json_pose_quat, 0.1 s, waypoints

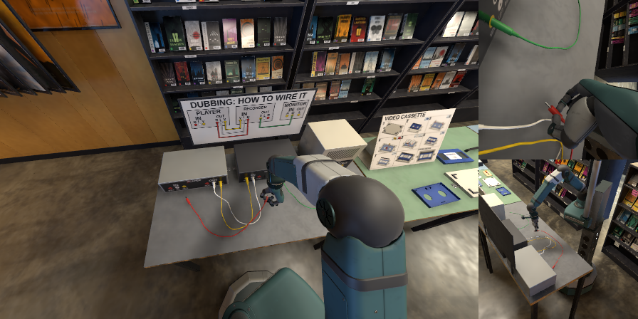R 248 431 52, -48 27 -84, 43 -76 -48, 1, tips 17 34 106, 19 56 108, 7 45 63. Base. Head 57 51. Camera -19 237 750, 34 52 -78, 84 -54 0
{"arm": {"position": [0.248, 0.431, 0.052], "rotation": [0.204, -0.918, -0.277, 0.198], "gripper": 0.001, "thumb": [0.017, 0.034, 0.106], "index": [0.019, 0.056, 0.108], "middle": [0.007, 0.045, 0.063]}, "base": [0.000, 0.000, 0.000], "head": [0.998, 0.899]}

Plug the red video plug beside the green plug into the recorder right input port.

{"arm": {"position": [0.261, 0.451, 0.048], "rotation": [0.234, -0.883, -0.359, 0.193], "gripper": 0.000, "thumb": [0.018, 0.039, 0.104], "index": [0.019, 0.050, 0.105], "middle": [0.007, 0.045, 0.064]}, "head": [0.990, 0.899]}
